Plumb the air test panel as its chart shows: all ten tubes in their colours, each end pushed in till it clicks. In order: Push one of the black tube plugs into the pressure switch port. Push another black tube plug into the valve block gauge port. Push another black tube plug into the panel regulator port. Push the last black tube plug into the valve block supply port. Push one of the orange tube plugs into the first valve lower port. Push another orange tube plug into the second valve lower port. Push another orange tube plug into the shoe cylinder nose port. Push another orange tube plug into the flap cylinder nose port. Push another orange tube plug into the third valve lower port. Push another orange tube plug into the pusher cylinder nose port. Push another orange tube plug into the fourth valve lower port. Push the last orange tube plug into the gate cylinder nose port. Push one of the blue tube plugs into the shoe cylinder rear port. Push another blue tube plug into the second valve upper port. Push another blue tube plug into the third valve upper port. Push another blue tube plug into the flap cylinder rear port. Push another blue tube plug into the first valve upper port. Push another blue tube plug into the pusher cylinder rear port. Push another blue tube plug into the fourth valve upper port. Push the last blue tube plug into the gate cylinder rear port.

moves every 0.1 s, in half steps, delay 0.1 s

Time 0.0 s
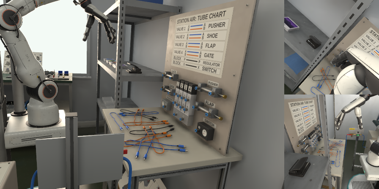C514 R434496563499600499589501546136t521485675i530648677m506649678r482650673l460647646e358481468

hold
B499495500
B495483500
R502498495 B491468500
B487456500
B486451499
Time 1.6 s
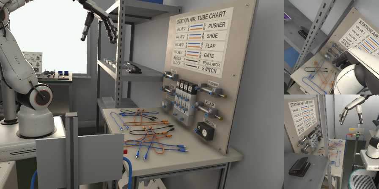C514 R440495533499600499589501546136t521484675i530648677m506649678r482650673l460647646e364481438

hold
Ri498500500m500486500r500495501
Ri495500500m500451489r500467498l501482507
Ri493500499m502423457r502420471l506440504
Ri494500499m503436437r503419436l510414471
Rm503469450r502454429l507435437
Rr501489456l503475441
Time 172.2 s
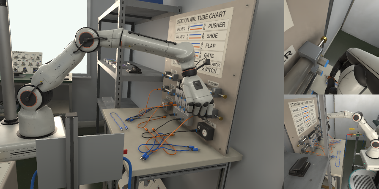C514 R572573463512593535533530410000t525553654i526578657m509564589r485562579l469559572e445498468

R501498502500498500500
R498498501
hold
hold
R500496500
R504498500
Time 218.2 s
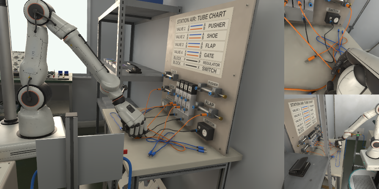C514 R497612484499597524588512454010t525544655i525588657m509562606r486557594l469555584e393474470

Ri498502501
hold
hold
hold
Ri498502501
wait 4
Ri498503500
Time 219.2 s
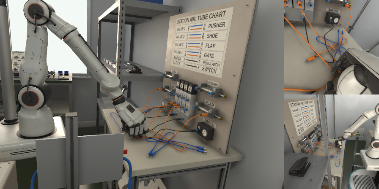C514 R497612484499597524588512454010t525544655i525589657m509562606r486557594l469555584e393474470

hold
hold
hold
hold
Ri499501501
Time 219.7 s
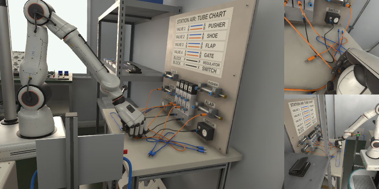C514 R497612484499597524588512454011t525544655i525590656m509562606r486557594l469555584e393474470

hold
hold
Ri499500501
hold
hold
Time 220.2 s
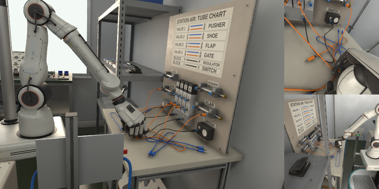C514 R497612484499597524588512454010t525544655i525589656m509562606r486557594l469555584e393474470

hold
hold
R494504496i498501502
hold
Ri498501501
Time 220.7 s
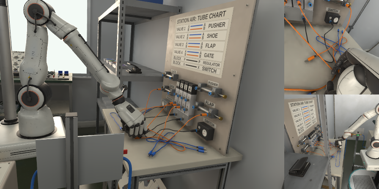C514 R497612484499597524588512454010t525544655i525589657m509562606r486557594l469555584e393474470

hold
hold
hold
hold
hold
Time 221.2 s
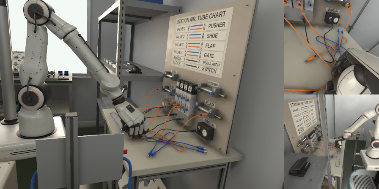C514 R497612484499597524588512454010t525544655i525589657m509562606r486557594l469555584e393474470

hold
hold
hold
hold
Ri499501500
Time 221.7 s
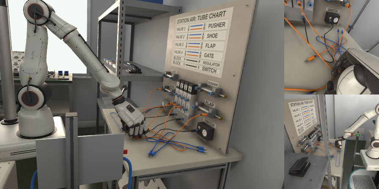C514 R497612484499597524588512454010t525544655i525589657m509562606r486557594l469555584e393474470

hold
hold
hold
hold
hold
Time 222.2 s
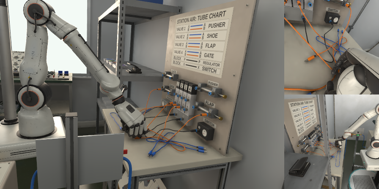C514 R497612484499597524588513454010t525544655i525589656m509562606r486557594l469555584e393474470

hold
R497490497
R496474501499504503500i498502501
R491460523500502504500
R486452548503500507500
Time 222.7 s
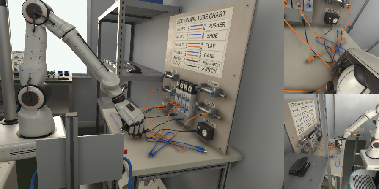C514 R496608485498597523587513453011t525544655i524590657m509562606r486557594l469555584e388474469

R480462570507500512500i500499499
R474474583508500514500
R471476586507500512500
R472474583509502512500i500499500
R472484583509502514500
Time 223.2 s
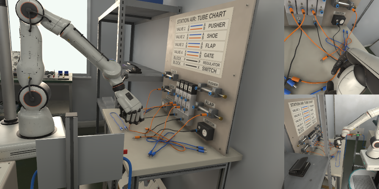C514 R489599504490596527585523452011t525544655i525590657m509562606r486557594l469555584e384474469

R472500583509502514500
R479522562506502510500
R488536535505500507500
R495536515
R497526503
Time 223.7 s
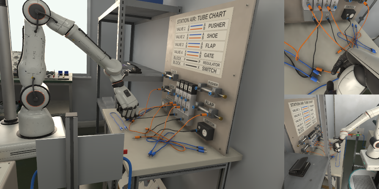C514 R483603520482593531582532452010t525544655i525589657m509562606r486557594l469555584e391474472

R498512501503500501500
hold
hold
hold
hold
hold
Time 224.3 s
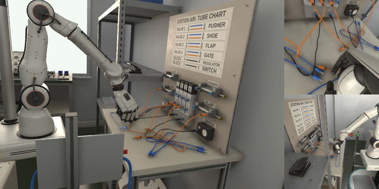C514 R483606521481593533581533452010t525544655i525589657m509562606r486557594l469555584e392474473

R501500497
hold
R502500499
hold
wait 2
R499500503
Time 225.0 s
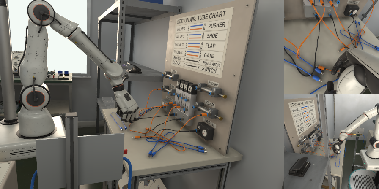C514 R484606521481593533581533452010t525544655i525589657m509562606r486557594l469555584e392474473

R500504506
R501506508501498497500
R500504506
R498504505
R500504506
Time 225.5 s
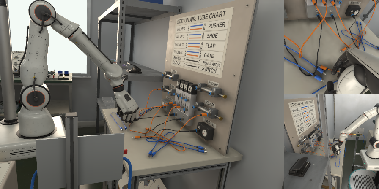C514 R484607523482593533582532453010t525544655i525589657m509562606r486557594l469555584e393474474

R500506504
R498508501
R499510498
R500510500
R500508500
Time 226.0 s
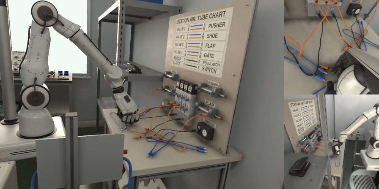C514 R484610524482593533582533453010t525544655i525589657m509562606r486557594l469555584e395475475

R499508498
R499510498
R499500498
hold
R498500501
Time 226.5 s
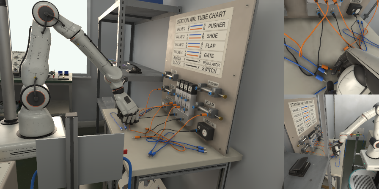C514 R484610523483593533582532453010t525544655i525588656m509562606r486557594l469555584e396475475

hold
Ri500501501
hold
Ri500501501
hold
R503502497
R514502492
R527502486i499502501
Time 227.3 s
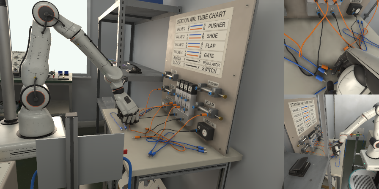C514 R485611523482593533582532453009t525544655i525588656m509562606r486557594l469555584e396475475

R536502482i499503501
R539500479500500500500
R539500479i499504501
R537502479
R528502485
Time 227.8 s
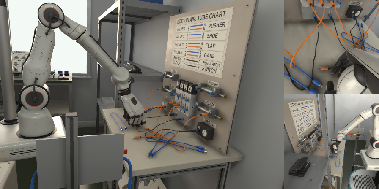C514 R495611518482593533582532453010t525544655i525588656m509562606r486557594l469555584e403476477

hold
hold
hold
hold
hold
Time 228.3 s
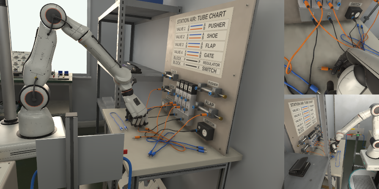C514 R497611518483593533582532453010t525544655i525589656m509562606r486557594l469555584e404476477

R492480501i499504502
R486462503
R488468502i500501500
Ri501497499
hold
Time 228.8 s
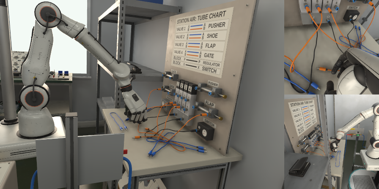C514 R495605518483593533582532453012t525544655i524592657m509562606r486557594l469555584e399475475

hold
hold
hold
hold
hold
